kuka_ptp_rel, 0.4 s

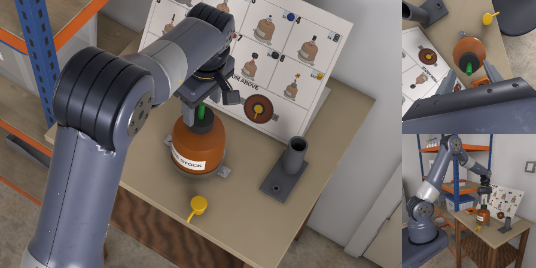R joints 11 38 77 0 65 106, 549 -92 924, 1 -1 -100, -90 44 -1, 64. Torso joints 455. Camera -127 -230 1910, 53 10 -84, 28 -96 6

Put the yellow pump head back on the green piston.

PTP_REL {A1 2.27, A2 -4.48, A3 0.35, A4 -0.19, A5 4.17, A6 -28.51}
GRIP(55.9)
